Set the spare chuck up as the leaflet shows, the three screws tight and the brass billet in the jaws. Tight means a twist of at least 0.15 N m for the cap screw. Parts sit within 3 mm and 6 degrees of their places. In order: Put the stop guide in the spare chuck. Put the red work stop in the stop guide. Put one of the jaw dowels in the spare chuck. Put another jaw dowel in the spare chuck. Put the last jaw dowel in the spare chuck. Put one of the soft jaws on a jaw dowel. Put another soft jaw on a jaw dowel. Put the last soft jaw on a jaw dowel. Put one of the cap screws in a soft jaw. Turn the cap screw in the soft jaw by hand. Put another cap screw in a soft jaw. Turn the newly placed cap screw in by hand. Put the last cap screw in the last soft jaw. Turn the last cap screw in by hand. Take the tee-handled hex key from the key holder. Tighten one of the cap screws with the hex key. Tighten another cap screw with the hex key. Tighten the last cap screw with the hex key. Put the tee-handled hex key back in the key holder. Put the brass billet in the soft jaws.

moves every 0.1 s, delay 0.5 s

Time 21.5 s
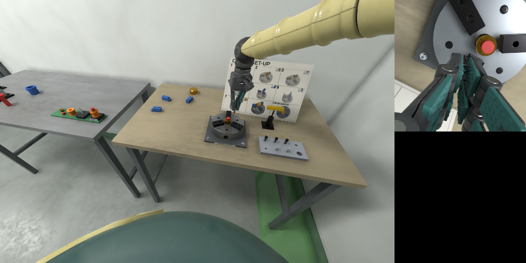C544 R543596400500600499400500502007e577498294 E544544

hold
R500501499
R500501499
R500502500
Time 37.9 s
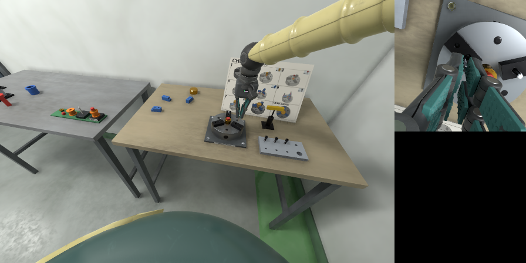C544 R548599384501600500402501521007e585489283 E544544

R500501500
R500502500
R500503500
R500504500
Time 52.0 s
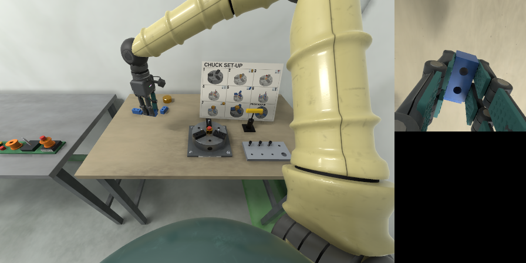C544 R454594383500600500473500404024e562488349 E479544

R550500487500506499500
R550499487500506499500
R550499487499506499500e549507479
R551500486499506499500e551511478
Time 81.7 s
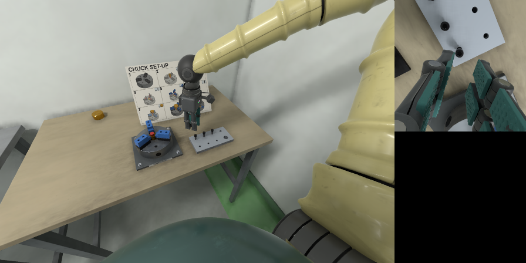C544 R495605370500600500476500403026e598491341 E479544

hold
R500500500
hold
R499501500500500500496
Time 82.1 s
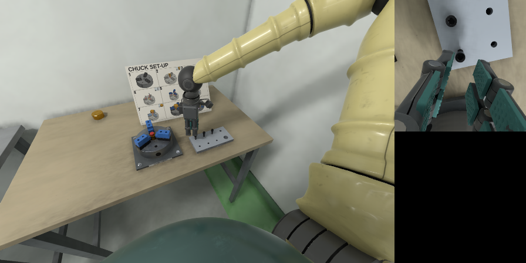C544 R495611370500600500489500401026e597495344 E479544

R499507502
R500513503
R500513502
R500510501
R500506500
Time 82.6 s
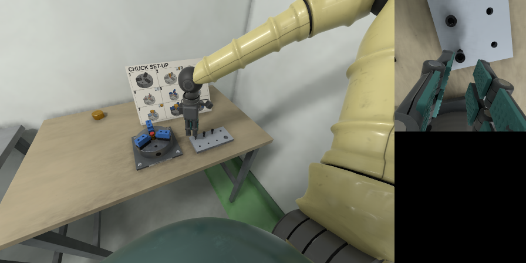C544 R495611370500600500489500401026e597495345 E479544

R499504500e500503503
Re500503503
hold
hold
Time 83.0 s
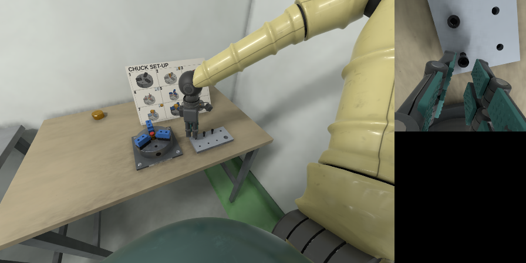C544 R495616371500600500489500401022e595496347 E479544

R500500499500500500478
hold
hold
hold
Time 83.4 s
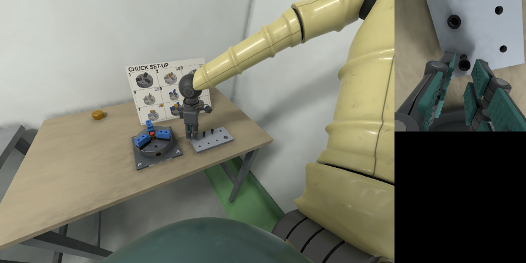C544 R495618371500600500489500401022e595497348 E479544

hold
hold
hold
hold
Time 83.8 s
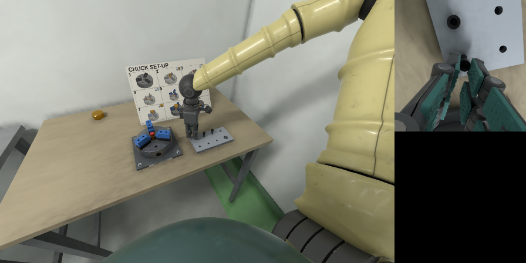C544 R495618371500600500489500401012e595497348 E479544

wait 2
R501489500
R500478500500498500500
R499470499500490500500e512497491
R498467500500479499500e514502494
R496468501500470499500e513506498
R492471501500465500500e508508502
R487475500500462500500e502507506
R483477501500461500500e496507509
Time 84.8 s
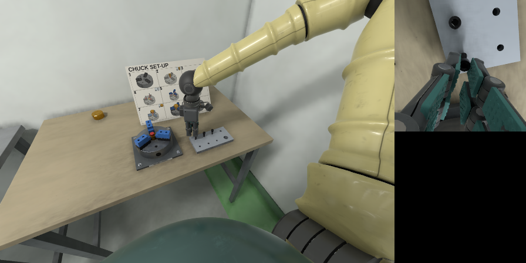C544 R495611371499600500492500400012e598495345 E479544

R480481502500462500500e490507511
R477484502500462500500e486507513
R474488502500462500500e482508515
R472492502500462500500e479508516
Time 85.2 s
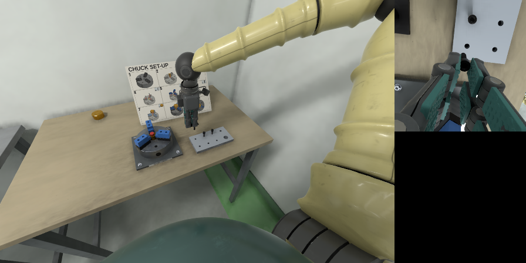C544 R492598371500600500538500407012e602498345 E479544

R471495502500462500500e478509516
R471497502500462500500e477510517
R471499502500462501500e477511516
R471500503500462501500e477512516
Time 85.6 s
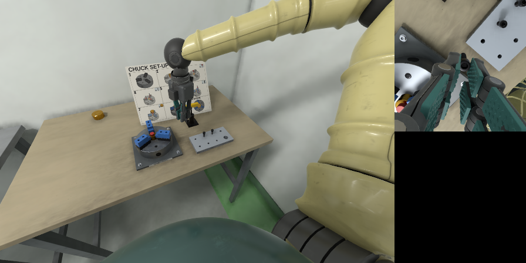C544 R484590372500600500583500444012e596501351 E479544

R471501502500462500500e476513516
R471501502500462500500e475513515
R470502502500462501500e475514515
R471503502500464501500e475513514
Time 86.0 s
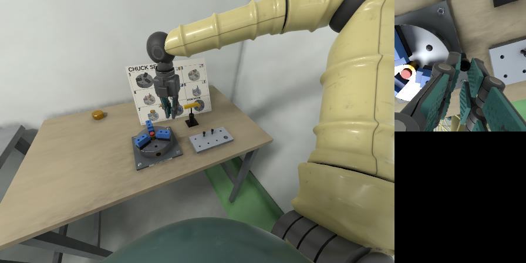C544 R471588373501600500600499498012e586505358 E479544

R475506502500474500500e477511511
R480509502500486500500
R489508500500494501500
R496505500
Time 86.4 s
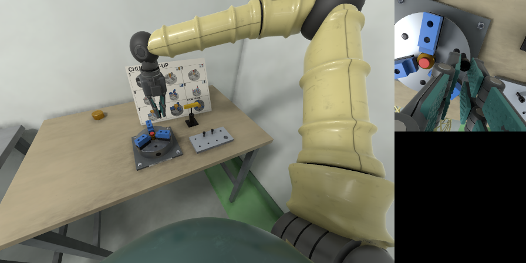C544 R459588374501600500585500553012e575511365 E479544

R500503500
hold
R500500499
R500499499
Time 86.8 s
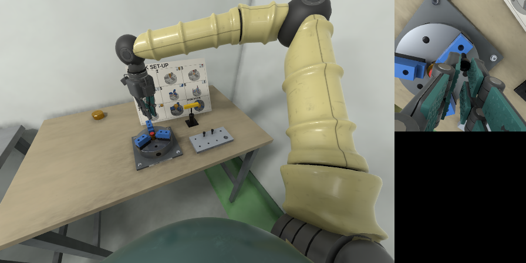C544 R449591375501600499563500578012e567514368 E479544

hold
hold
R500500500500498499500
R500500500501496499500
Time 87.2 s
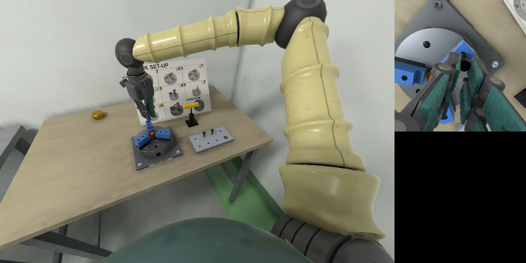C544 R448592375500600500562501578012e567515368 E479544

R500502500501497500500
R500503499
R500504499
R500504500
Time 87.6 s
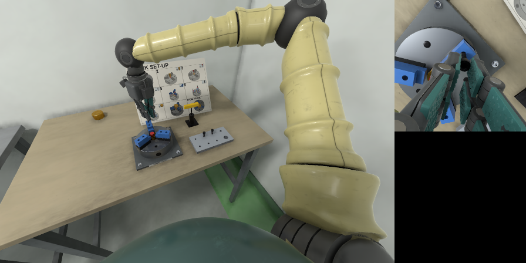C544 R448592375500600500561500579012e567515368 E479544

R500504500
R500503500
R499502500
hold
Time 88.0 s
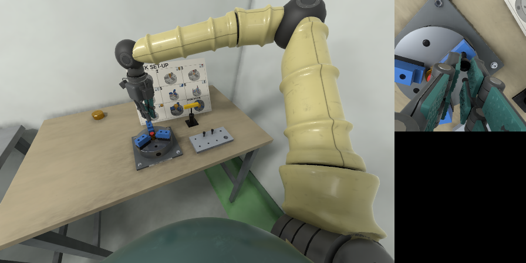C544 R448593375500600500559500581012e566515369 E479544

hold
hold
R500505499
R500511500
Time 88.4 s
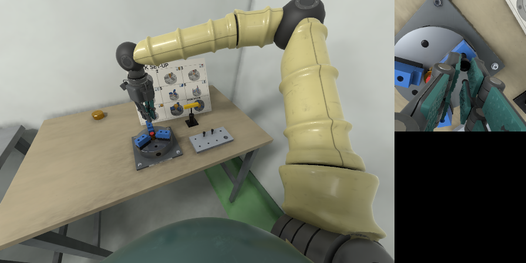C544 R448595375500600500559500581012e566515369 E479544

R500512501
R500508500
R500505499
R500503499500503500500e500504502
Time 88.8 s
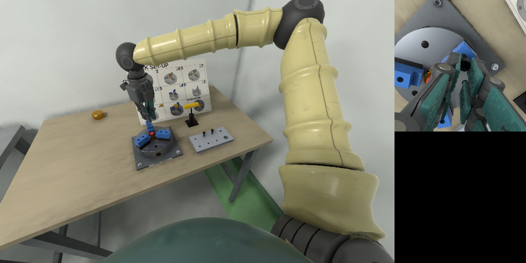C544 R448596375500600500559500581012e566516369 E479544

R498502498500521500500e497496498
R496501497500541500500
R494501496500551500500e489480490
R493501497500554500500e488480490
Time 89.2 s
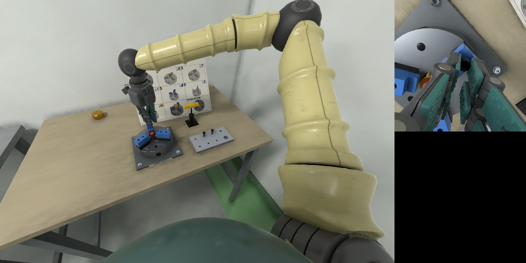C544 R448600375500600500559500581012e566517370 E479544

R493501499500554500500e486479489
R492501500500554500500e485478487
R492501502500555500500e484477485
R493501503500555501500e483476484
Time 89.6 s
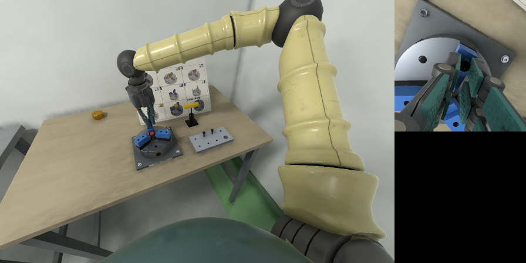C544 R447600374500600500591500541012e563512368 E479544

R493501505501556500500e482475483
R494501506501558500500e480475481
R495501507501559500500e480474478
R497501508501559500500e479474476
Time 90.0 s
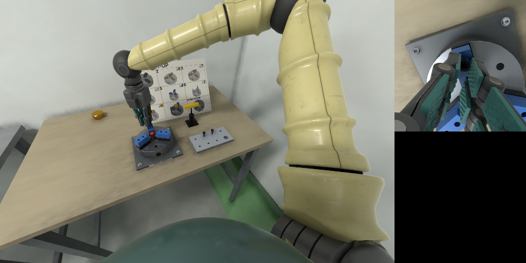C544 R444600374500600500592499461012e556502362 E479544

R499501508501559500500e478474475
R500501508501560500500e477474473
R502501507501559500500e475475471
R503501506501559500500e474475469
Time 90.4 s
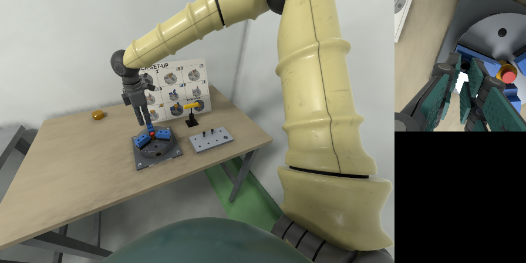C544 R441600376500600499530499405012e548492354 E479544

R505501505501560499500e472476467
R506501504501560499500e470478465
R506501502501559499500e468480463
R507501500501559499500e466481462
